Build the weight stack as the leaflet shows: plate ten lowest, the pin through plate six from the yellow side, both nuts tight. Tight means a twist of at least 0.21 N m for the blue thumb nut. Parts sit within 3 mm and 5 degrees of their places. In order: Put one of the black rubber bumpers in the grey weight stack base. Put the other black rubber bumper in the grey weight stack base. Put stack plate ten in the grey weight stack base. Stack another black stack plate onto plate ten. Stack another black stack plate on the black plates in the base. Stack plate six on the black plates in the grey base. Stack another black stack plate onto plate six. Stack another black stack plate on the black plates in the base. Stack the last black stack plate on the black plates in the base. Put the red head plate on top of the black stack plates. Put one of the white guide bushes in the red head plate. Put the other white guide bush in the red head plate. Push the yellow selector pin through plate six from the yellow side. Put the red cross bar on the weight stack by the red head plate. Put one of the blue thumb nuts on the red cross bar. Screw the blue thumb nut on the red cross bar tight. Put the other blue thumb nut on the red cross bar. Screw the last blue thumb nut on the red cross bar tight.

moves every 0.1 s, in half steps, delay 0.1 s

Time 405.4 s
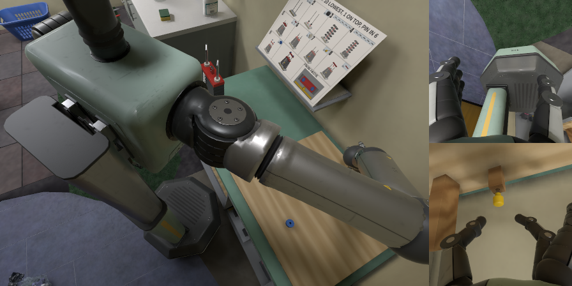C560 R658685330569571515479500598050t500466645i523602629m500533647r477603629e586587267 L369808369500598480573514567126t500576645i523426647m500426647r477426647e382663387

R515528505t500507499i500498502m500489498r500497503
R519536508t500501500i500501500m500499500r500500501
R516538504t500501500
R514532503r500501499
R510526505m500502500
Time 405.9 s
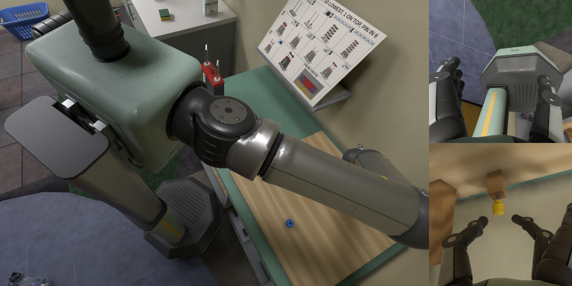C560 R662692331569571514480500598043t500469645i523603629m500529647r477602630e589590273 L369808369500598480573514567126t500576645i523426647m500426647r477426647e382663387

R508520505
R506516506r500502498
R504512502
hold
hold
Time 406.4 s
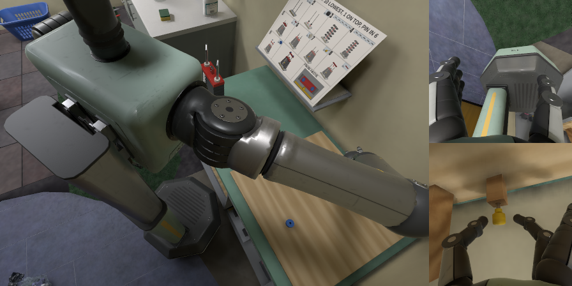C560 R664696331569571514480500598044t500469645i523603629m500530647r477601631e590591276 L369808369500598480573514567126t500576645i523426647m500426647r477426647e382663387

R500502504t500501500m500498500r500502498
Rt500505500m500495500
hold
Rt500505500m500495500
Rt500505500m500495500
Rt500505500m500495500
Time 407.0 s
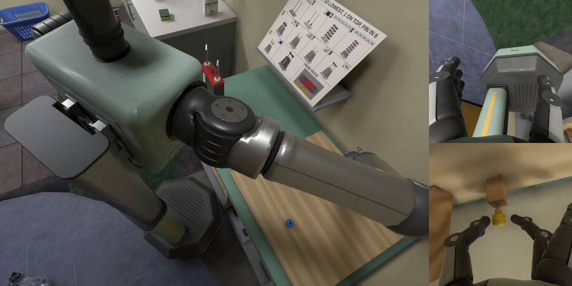C560 R664696331569571514480500598032t500474645i523603629m500524646r477600631e590591276 L369808369500598480573514567126t500576645i523426647m500426647r477426647e382663387

Rt500505500m500495500
Rt500505500m500495500
Rt500504500m500495500
Rt500505500m500495500
Rt500499500m500495500
